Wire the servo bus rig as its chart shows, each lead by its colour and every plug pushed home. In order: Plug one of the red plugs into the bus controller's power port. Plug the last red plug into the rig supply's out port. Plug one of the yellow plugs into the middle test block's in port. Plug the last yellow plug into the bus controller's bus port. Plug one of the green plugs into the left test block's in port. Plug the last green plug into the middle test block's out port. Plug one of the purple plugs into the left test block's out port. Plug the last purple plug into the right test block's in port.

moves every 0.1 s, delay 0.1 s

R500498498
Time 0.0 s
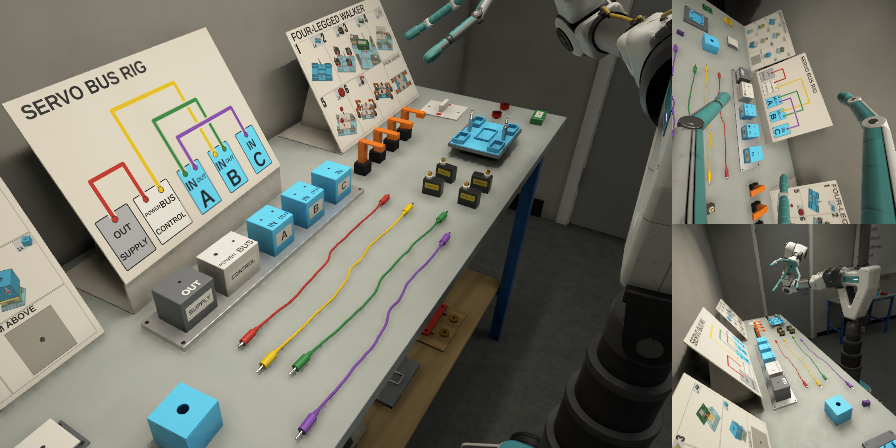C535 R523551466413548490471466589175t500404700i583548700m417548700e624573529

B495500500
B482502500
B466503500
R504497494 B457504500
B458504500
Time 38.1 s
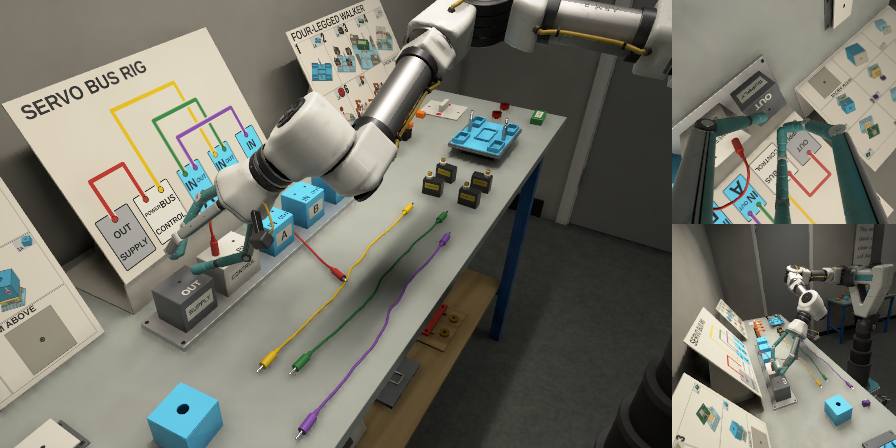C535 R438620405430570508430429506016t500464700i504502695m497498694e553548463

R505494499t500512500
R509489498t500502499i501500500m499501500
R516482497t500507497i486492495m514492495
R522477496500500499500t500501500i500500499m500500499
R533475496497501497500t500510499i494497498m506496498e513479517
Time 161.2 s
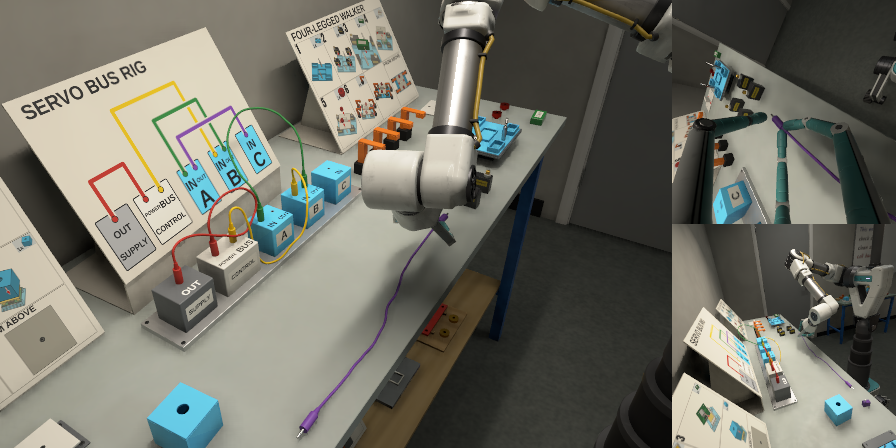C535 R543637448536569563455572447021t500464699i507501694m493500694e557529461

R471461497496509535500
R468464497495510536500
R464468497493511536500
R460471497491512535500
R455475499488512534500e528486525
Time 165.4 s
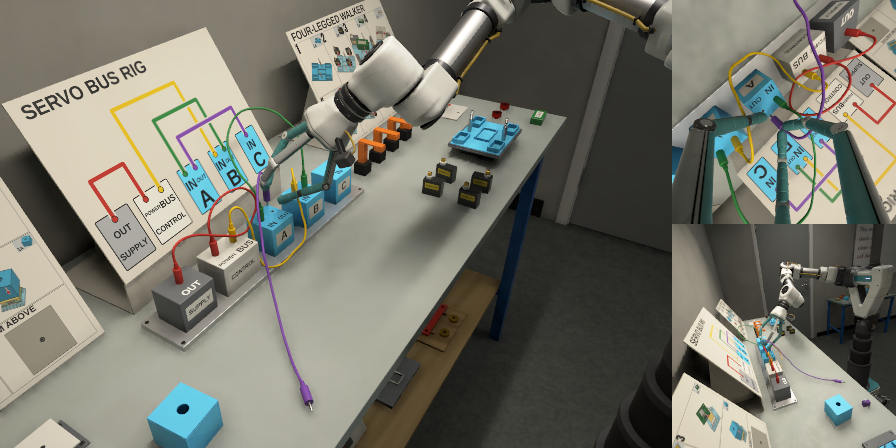C535 R465619451432573508428431511020t500464699i507500694m493500694e585541500

R508502499
R506503499
R503504498
R501504498
R501504499
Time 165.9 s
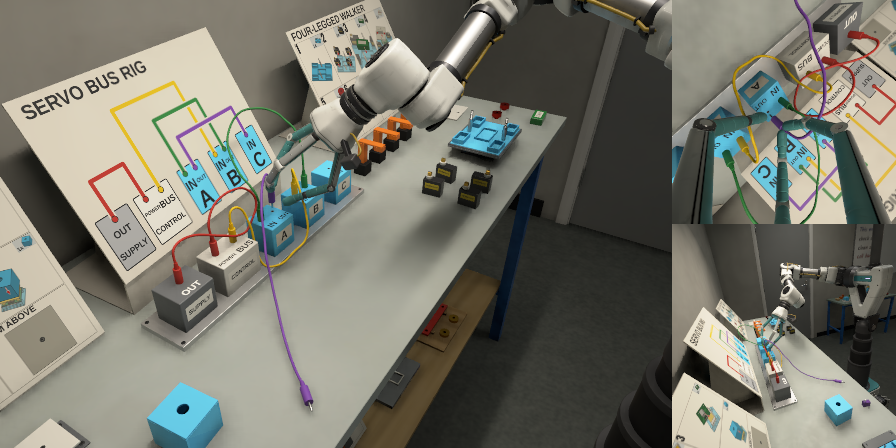C535 R468620452432573508428431511020t500464699i507500694m493500694e587542501

R500504499
R500504499
R500503498
R501503498
R501503498
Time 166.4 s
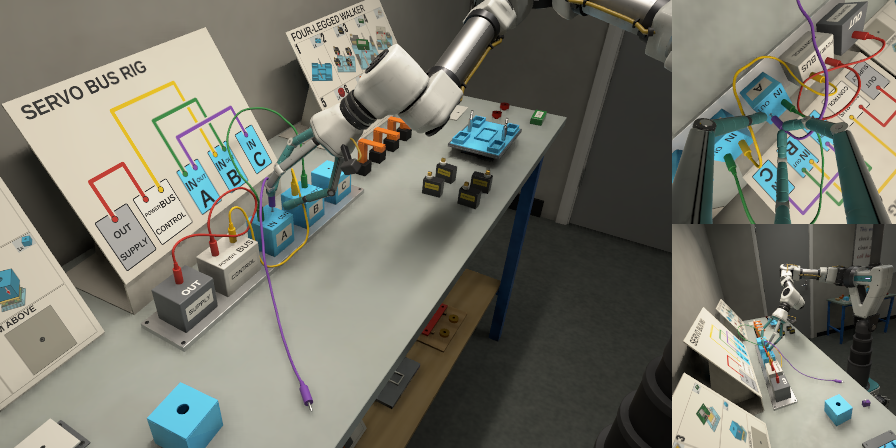C535 R468622452432573508428431511020t500464699i507500694m493500694e586543501

hold
hold
hold
Rt500512500
Rt500513501
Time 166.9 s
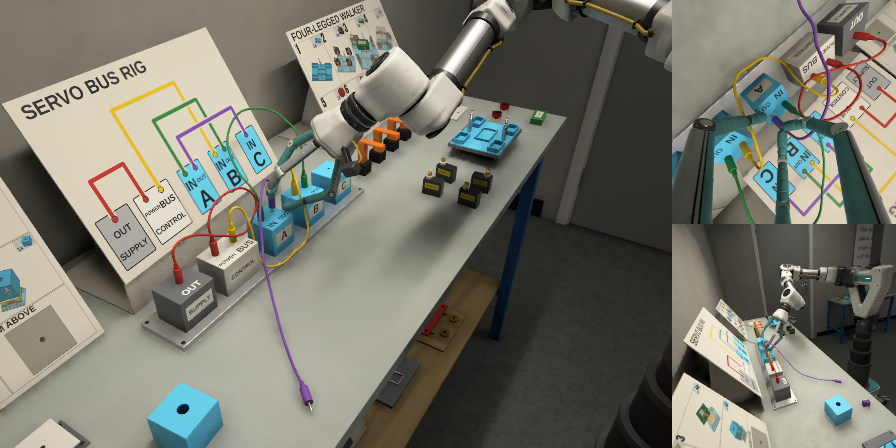C535 R468623451432573508428431511020t500464699i507501694m493501694e586544502

Rt500513501
Rt500509500
hold
hold
hold
hold
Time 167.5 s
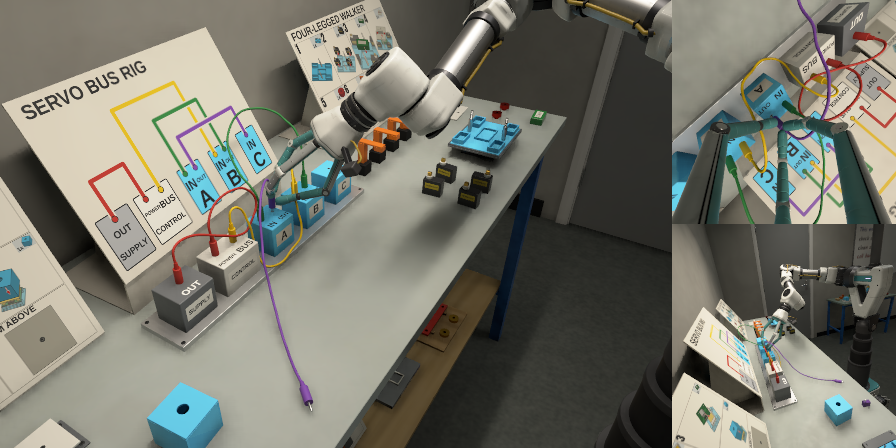C535 R468623451432573508428431511008t500482700i507501694m493501694e586544502

hold
R501502499
R501504499
R502507499
R502509499
R502510499500500499500
R503511498e499504500
R503513499
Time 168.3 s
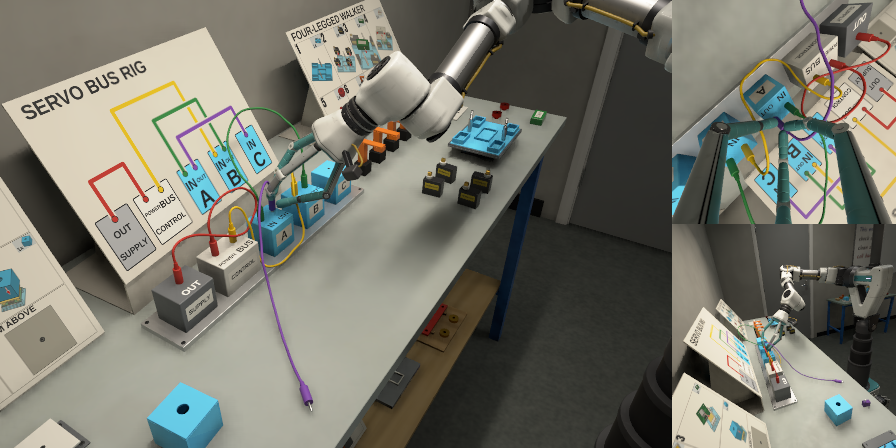C535 R468624451431572508428431511009t500483700i507503694m493503695e586545502

R503514499500500498500
R503513499
hold
R501505499
R499500500
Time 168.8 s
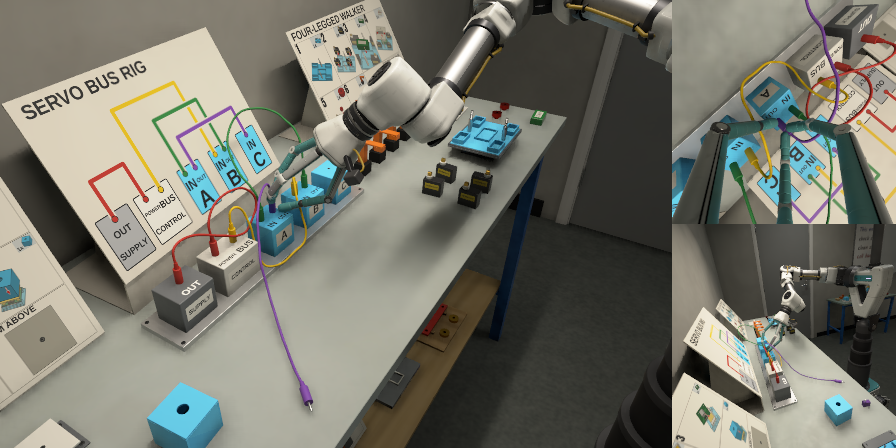C535 R469626451432573508428431511012t500483699i507506694m493507695e586546502

R497497501
R497496501
R498497500i485495494m515494494
Rm514496494
Ri485498495m514497495
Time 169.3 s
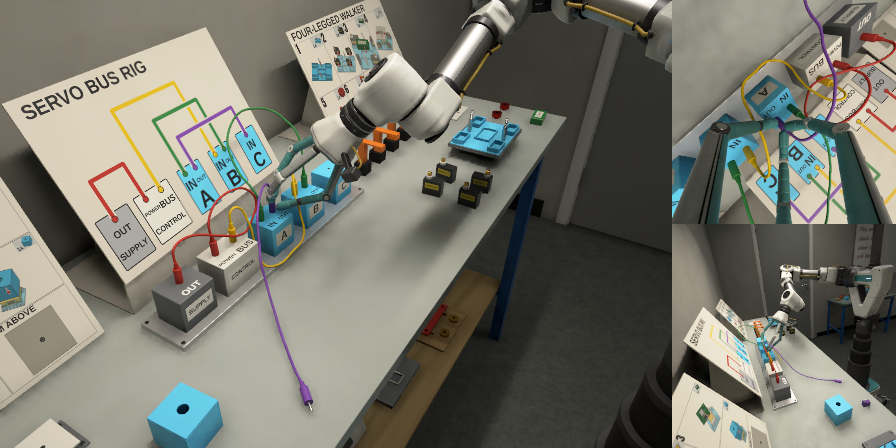C535 R468625451433573508427432511009t500483699i507503694m493503694e586545501

hold
hold
Rt500496500i514510507m486509506
R501498499i516511507m483511506
R505494499i518512507m482512506
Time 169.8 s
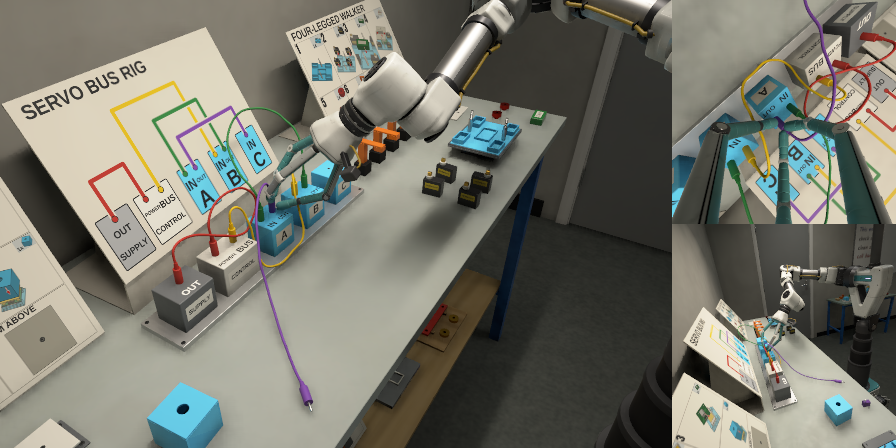C535 R468625452433574508427432511011t500482700i508504695m492504695e586545501

R509488498i505503501m495503501
R516480497i499499499m503498499e513486506
R522474494i496497498
R527470483497500498500i497498499
R529470471492502496500
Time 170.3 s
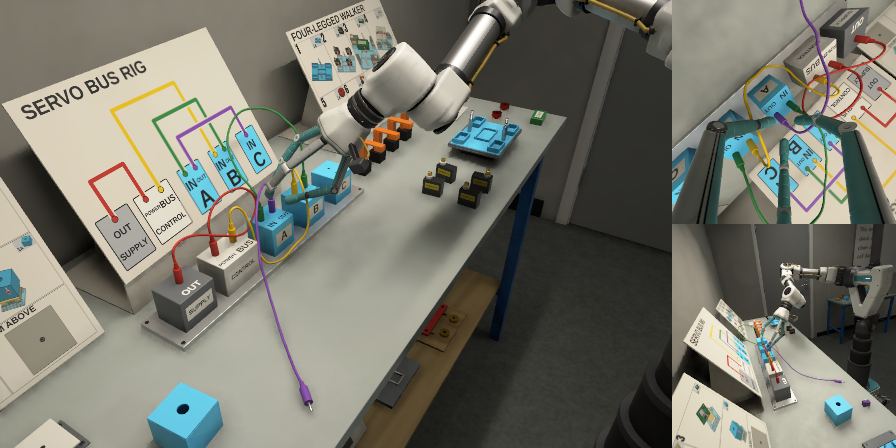C535 R472621451433573508427432511033t500479700i521512700m480512700e589541503

R523475462483505492500i499499500e506480498
R516482460476507488500
R508488461472509484500
R504491462470510482500
R502494461470511480500
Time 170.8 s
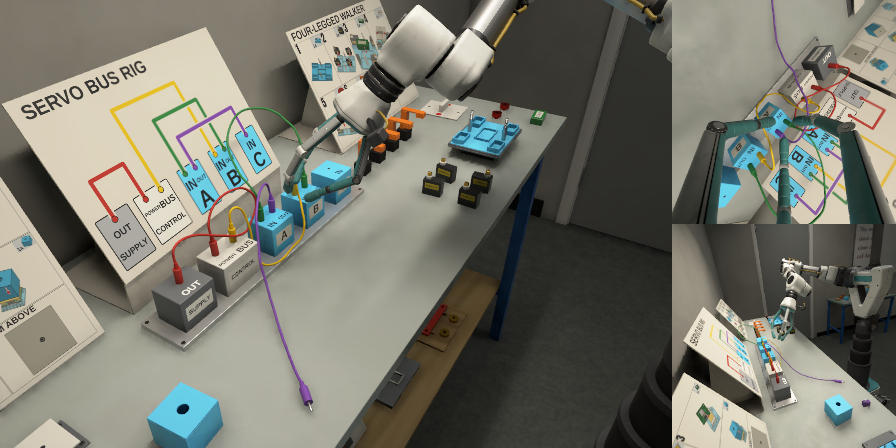C535 R481612438441581494422445531031t500479700i519511700m481511700e591534502

R501497460471511478500
R499500457473511477500
R497503455474512476500e473509483
R496505454475512474500
R496506454477512473500
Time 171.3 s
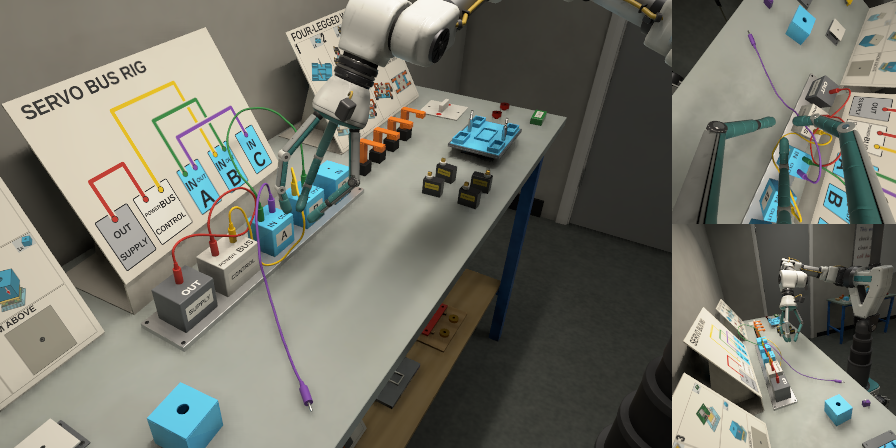C535 R482612421464587468419488558031t500479700i519511700m481511700e583535497

R495508454478511472500
R493511454480511471500
R492513455481511469500
R492515456483511468500
R493517458485510467500
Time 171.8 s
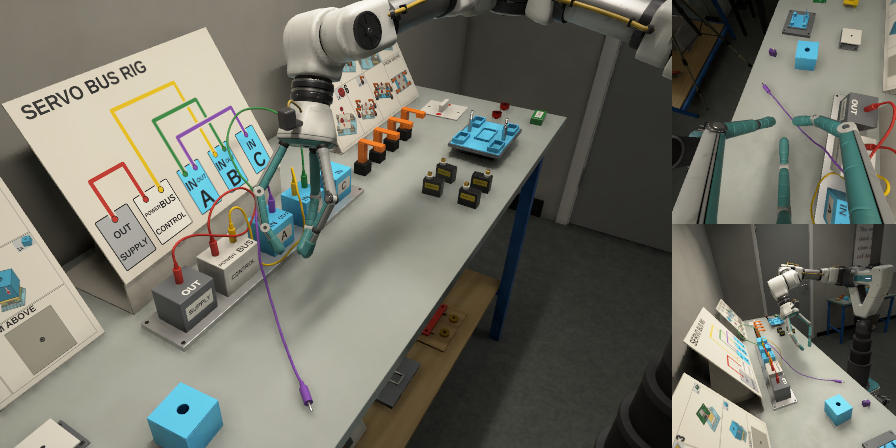C535 R481617402491583445435536567031t500479700i519511700m481511700e568544486

R494520459486509467500e464536451
R494526457488508468500
R494532455490507470500
R496538457493505478500
R499540463497503486500
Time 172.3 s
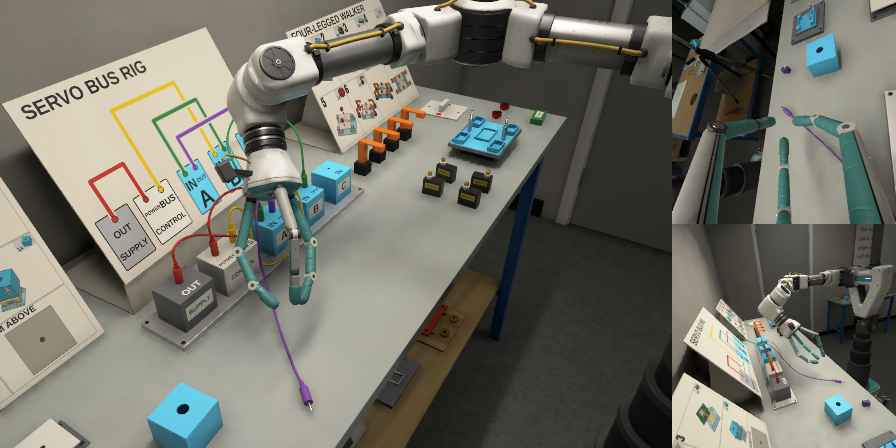C535 R480625386516570431465570563031t500479700i519511700m481511700e553559466

R501535474499501494500
R502527484
R501516492
hold
hold
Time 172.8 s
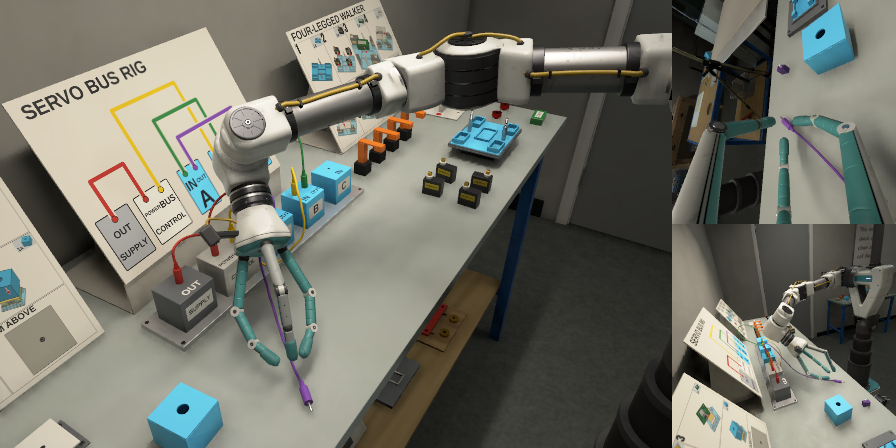C535 R480639374525564427479577560031t500479700i519511700m481511700e549570453

hold
hold
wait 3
R502499499
hold
hold
